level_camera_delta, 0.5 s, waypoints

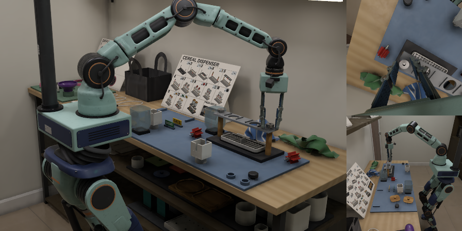R 366 515 1549, 0 100 0, -99 0 12, 38. Base. Camera 669, 0 30 95, 100 -1 0

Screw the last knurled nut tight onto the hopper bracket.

R499500500500385500501 B500500500
